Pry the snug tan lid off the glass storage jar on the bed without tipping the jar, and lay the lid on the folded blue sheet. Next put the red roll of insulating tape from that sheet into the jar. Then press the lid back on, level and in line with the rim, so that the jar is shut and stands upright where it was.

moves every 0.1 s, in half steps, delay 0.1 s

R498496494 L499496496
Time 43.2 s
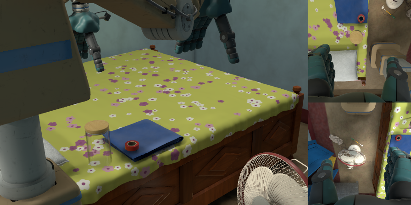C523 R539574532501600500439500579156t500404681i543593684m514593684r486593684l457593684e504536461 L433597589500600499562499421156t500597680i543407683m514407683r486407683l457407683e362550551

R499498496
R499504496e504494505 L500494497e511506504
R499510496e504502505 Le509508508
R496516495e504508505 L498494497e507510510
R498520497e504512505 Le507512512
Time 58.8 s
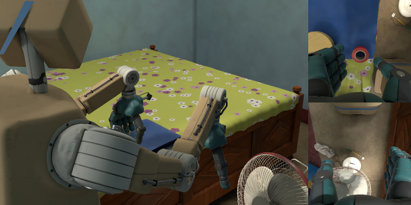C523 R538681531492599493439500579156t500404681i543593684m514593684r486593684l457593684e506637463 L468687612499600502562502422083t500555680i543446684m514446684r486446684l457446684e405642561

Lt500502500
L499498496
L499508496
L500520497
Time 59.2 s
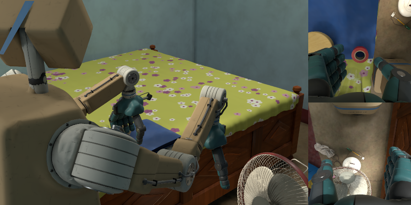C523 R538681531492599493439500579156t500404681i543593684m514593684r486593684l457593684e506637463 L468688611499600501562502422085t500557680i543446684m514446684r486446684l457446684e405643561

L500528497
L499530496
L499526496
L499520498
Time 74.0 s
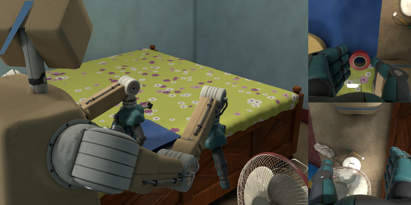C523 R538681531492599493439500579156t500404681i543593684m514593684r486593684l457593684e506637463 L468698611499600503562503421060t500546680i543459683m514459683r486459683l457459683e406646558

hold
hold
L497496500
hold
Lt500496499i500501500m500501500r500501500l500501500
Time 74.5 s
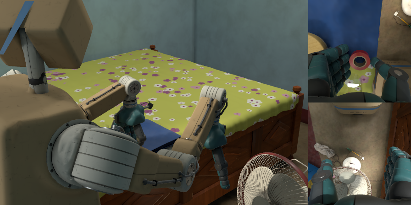C523 R538681531492599493439500579156t500404681i543593684m514593684r486593684l457593684e506637463 L468697611498600503562503422059t500544680i543459683m514459683r486459683l457459683e406646558

Lt500495499i500502500m500502500r500502500l500502500
Lt500495499i500503500m500503500r500503500l500503500
Lt500495499i500503500m500503500r500503500l500503500
Lt500494499i500503500m500503500r500503500l500503500
Lt500493499i500504500m500504500r500503500l500503500
Lt500492499r500504500l500504500
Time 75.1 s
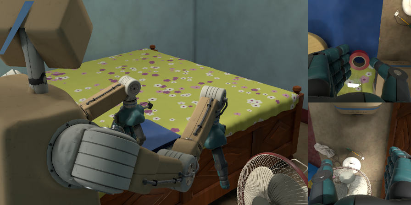C523 R538681531492599493439500579156t500404681i543593684m514593684r486593684l457593684e506637463 L468697611498600503562504422054t500541679i543462683m514462683r486462683l457462683e406646557

Lt500492499i500504500m500504500
Lt500491499i500505500m500505500r500505500l500505500
Lt500490498i500505499m500505499r500505499
Lt500489498i500506499m500506499r500506499l500506499
L500498497
Lt500487498
L500498497
hold
Lt500485498i500507499m500507499r500507499l500507499
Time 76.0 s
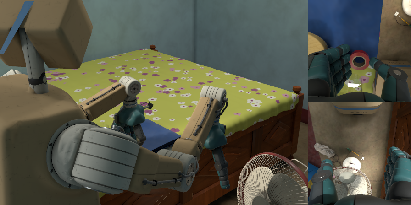C523 R538681531492599493439500579156t500404681i543593684m514593684r486593684l457593684e506637463 L468698611498600503562504422053t500541680i543462683m514462683r486462683l457462683e406647557

hold
L500492497t500484497
L499482498
L499470498t500483496i500508498m500508498r500508498l500508498
L499462498
L500464497t500481495i500509498m500509498r500509498l500509498
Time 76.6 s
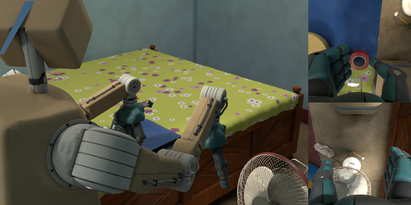C523 R538681531492599493439500579156t500404681i543593684m514593684r486593684l457593684e506637463 L468695611498600503562504422053t500541680i543462684m514462684r486462684l457462684e406646558

L500470497
L499478498
Lt500479495i500509498m500510498r500510498l500509498
hold
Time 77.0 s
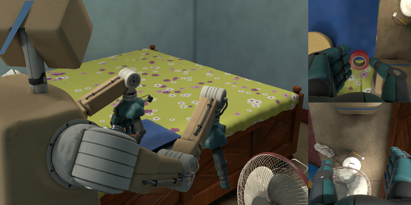C523 R538681531492599493439500579156t500404681i543593684m514593684r486593684l457593684e506637463 L468689611498600503562504422052t500540680i543462683m514462683r486462683l457462683e406643560

hold
L496478495503500498500t500477494i500510498l500510498
L495458494506500495500
L491434494510500493500
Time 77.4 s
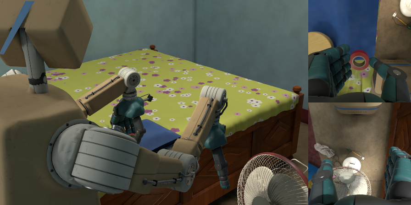C523 R538681531491599493439500579156t500404681i543593684m514593684r486593684l457593684e506637463 L468686611499600505562504422052t500540680i543462683m514462683r486462683l457463683e403643561

L488416494513500491500
L479406488514500489500
L468408484511500492500
L449432478
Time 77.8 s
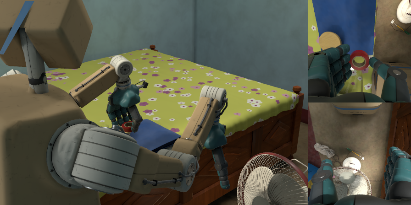C523 R538681531491599493439500579156t500404681i543593684m514593684r486593684l457593684e507637463 L465671610505599514562508422052t500540680i543462683m514462683r486462683l457463683e395638564

L431460471494500502500
L422482468486500505500
L419494468485500506500
L420498469486500508500
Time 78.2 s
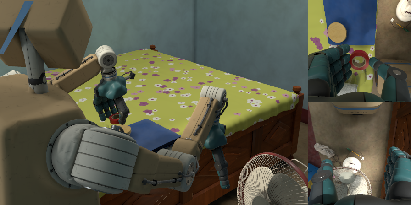C523 R538681531491599493439500579156t500404681i543593684m514593684r486593684l457593684e507637463 L450662603505599511562506422052t500540680i543462683m514462683r486462683l457463683e372624568

L426498470486500508500
L442498475488500507500
L461498484
L480496493497500502500
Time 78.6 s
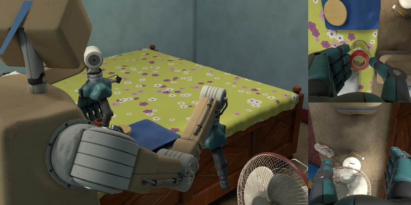C523 R538681531491599493439500579156t500404681i543593684m514593684r486593684l457593684e507637463 L436662597500600503562503421052t500540680i543462683m514462683r486462683l457463683e360612567

hold
L498494497498500501500
hold
L498496497
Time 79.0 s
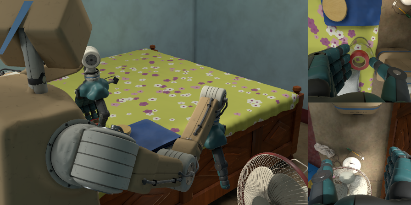C523 R538681531492599493439500579156t500404681i543593684m514593684r486593684l457593684e507637463 L435662597499600502562502421052t500540680i543462683m514462683r486462683l457463683e359612567

L496502498
L494508499
L496508498
L498504497t500483496i500508498m500508498r500508498l500508498
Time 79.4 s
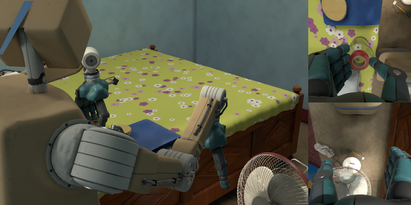C523 R538681531492599493439500579156t500404681i543593684m514593684r486593684l457593684e507637463 L434664597499600502562502421052t500540680i543462683m514462683r486462683l457463683e359613567

L498500497t500494499i500503500m500503500r500503500l500503500
L498498497t500501500i500499500m500499500r500499500l500499500
Lt500501500i500499500m500499500r500499500l500499500
Lt500502500i500498500m500498500r500498500l500498500
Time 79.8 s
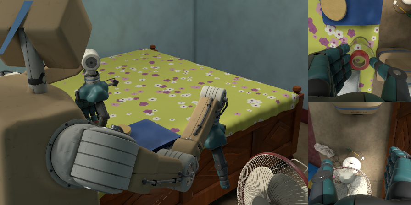C523 R538681531492599493439500579156t500404681i543593684m514593684r486593684l457593684e507637463 L434665597499600502562502421055t500542680i543461684m514461684r486461684l457461684e359614566

Lt500502500i500498500m500498500r500498500l500498500
Lt500505500i500494500m500494500r500494500l500494500
Lt500511500i500491500m500489500r500490500l500491500
Lt500509500m500491500r500492500
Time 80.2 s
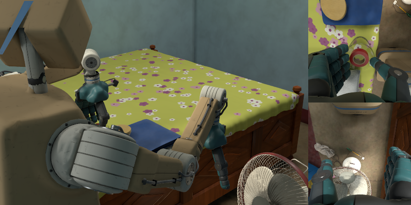C523 R538681531492599493439500579156t500404681i543593684m514593684r486593684l457593684e507637463 L434665597499600502562502421061t500545680i543457684m514457684r486457684l457457684e359614566

L499496498m500495500
hold
hold
hold
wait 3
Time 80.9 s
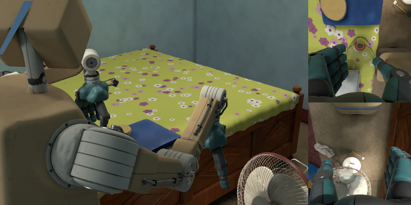C523 R538681531492599493439500579156t500404681i543593684m514593684r486593684l457593684e507637463 L434665597499600502562502421075t500552680i543451684m514451684r486451684l457451684e359614566

L498494497
hold
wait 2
L504486512
L510478530t500502501i500497500m500497500r500497500l500497500
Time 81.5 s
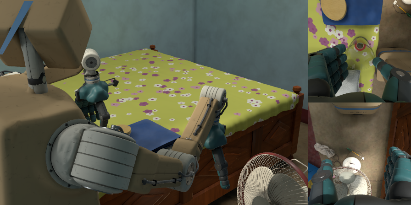C523 R538681531492599493439500579156t500404681i543593684m514593684r486593684l457593684e507637463 L434665597499600502562502421075t500552680i543451684m514451684r486451684l457451684e360614567

L518480551t500508501i500491500m500491500r500491500l500491500
L527488570t500513500i500486500m500486500r500486500l500486500
L534494584500500500500t500517500i500483500m500483500r500483500l500483500
L536502590t500517500i500485500m500485500r500485500l500485500
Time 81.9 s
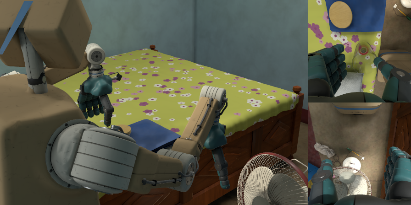C523 R538681531492599494439500579156t500404681i543593684m514593684r486593684l457593684e507637463 L439662611499600501562501421092t500559681i543441684m514441684r486441684l457441684e375620570

L536518590502500499500
L534536584
L532556573
L527568564
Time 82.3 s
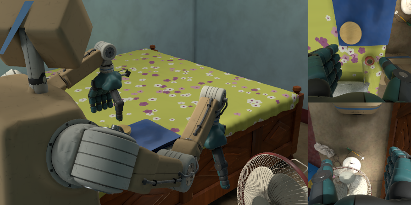C523 R538681531492599494439500579156t500404681i543593684m514593684r486593684l457593684e506637463 L446667629500600499562499421116t500572681i543430684m514430684r486430684l457430684e391623572

L522568553504498499500
L518560544
L513546531506500501500
L509528518
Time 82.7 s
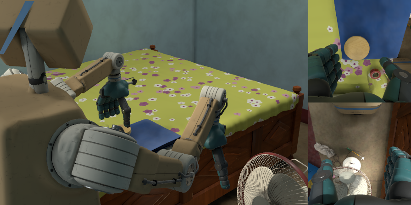C523 R538681531492599494439500579156t500404681i543593684m514593684r486593684l457593684e506637463 L451682642501600498562498422118t500574681i543429684m514429684r486429684l457429684e407623572

L502510509
hold
hold
hold
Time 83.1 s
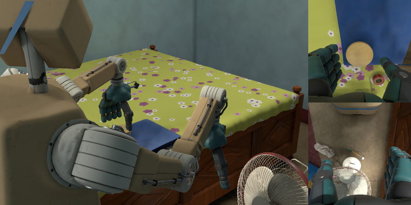C523 R538681531492599493439500579156t500404681i543593684m514593684r486593684l457593684e506637463 L453686645500600500562500421118t500574681i543429684m514429684r486429684l457429684e412622572

L499508496
L498520494
L500526493
L498526494
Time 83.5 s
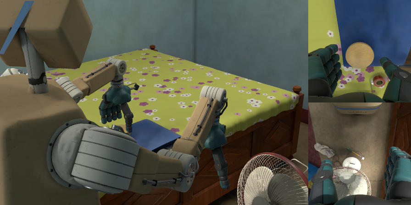C523 R538681531492599493439500579156t500404681i543593684m514593684r486593684l457593684e506637463 L453689645500600500562500422118t500574681i543429684m514429684r486429684l457429684e412623571

L498524494
L498518494
L500508493
L498502494
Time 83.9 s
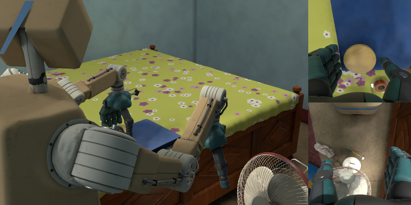C523 R538681531492599493439500579156t500404681i543593684m514593684r486593684l457593684e506637463 L453696645500600500562500422118t500574681i543429684m514429684r486429684l457429684e414624570

hold
hold
Lt500498500i500502500m500502500r500502500l500502500
Lt500493500i500508500m500508500r500508500l500508500
L498496494t500489500i500511500m500511500r500511500l500511500
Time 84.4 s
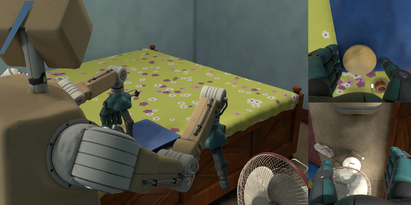C523 R538681531492599493439500579156t500404681i543593684m514593684r486593684l457593684e506637463 L453697645500600500562500422115t500572681i543431684m514431684r486431684l457431684e414624570

Lt500489500i500511500m500511500r500511500l500511500
Lt500489500i500511500m500511500r500511500l500511500
Lt500489500i500504500m500504500r500504500l500504500
Lt500501500i500505500m500505500r500505500l500505500
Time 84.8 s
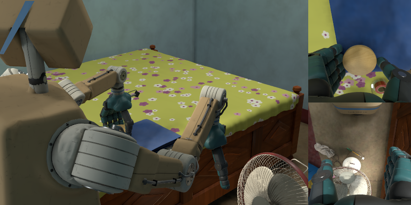C523 R538681531492599493439500579156t500404681i543593684m514593684r486593684l457593684e506637463 L453697645500600500562500422094t500562681i543443684m514443684r486443684l457443684e414624570

Lt500500499i500500499m500500499r500500499l500500499
Lt500491500i500504500m500504500r500504500l500504500
Lt500479499i500507500m500507500r500507500l500507500
Lt500472498i500511500m500510500r500510500l500511500
Lm500511500r500511500
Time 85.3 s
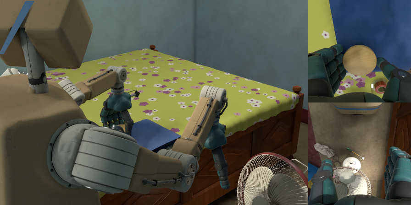C523 R538681531492599493439500579156t500404681i543593684m514593684r486593684l457593684e506637463 L453697645500600500562500422092t500561680i543444684m514444684r486444684l457444684e414624570

Lt500473497i500512499m500513499r500513499l500512499
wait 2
L497478492
L498460494
L496440495
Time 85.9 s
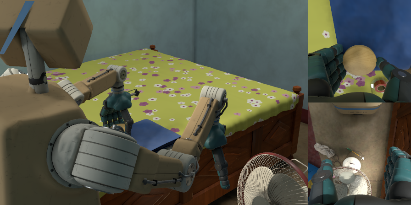C523 R538681531491599493439500579156t500404681i543593684m514593684r486593684l457593684e506637463 L453695645500600501562501422091t500560680i543444683m514444683r486444683l457444683e413624570

L496426488t500475498
L488416474
L482414459
L477420445t500476498m500512499r500511499
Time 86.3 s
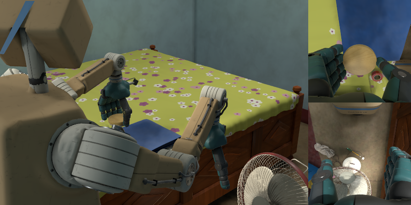C523 R538681531491599493439500579156t500404681i543593684m514593684r486593684l457593684e506637463 L451679641500600501562501421090t500560680i543444683m514444683r486444683l457444683e407623572

L475426436
L471436430i500511500l500511500
L469448424t500477499m500511500
L467466418
